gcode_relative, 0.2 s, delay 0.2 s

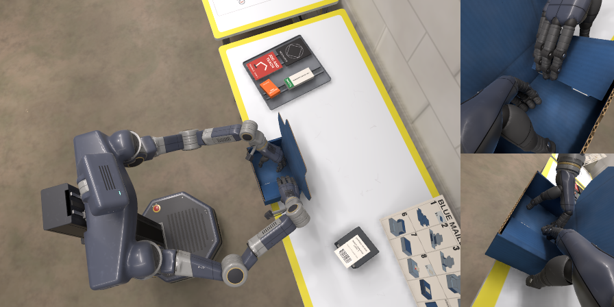R 619 -78 848, 0 1 -100, 7 100 1, 89, tips 13 26 127, 24 128 112, 6 131 120, -15 129 111, -33 115 95. L 608 67 822, -15 -25 -96, -88 47 1, 63, tips 14 4 124, 21 -74 125, 4 -74 126, -13 -74 122, -27 -76 109. Base. Camera 468 -375 2353, -1 34 -94, 96 -25 -10

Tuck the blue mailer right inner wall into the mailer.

T1 G91 G1 X-0.3 Y0.2 Z-0.4 A0.0 B0.0 C0.0 S78.8
T1 M100 (index) -0.6 -7.7 4.0
T1 M100 (middle) -3.0 -7.7 3.5
T1 M100 (ring) 1.1 -11.3 6.0
T1 M100 (little) 2.5 -8.7 6.6
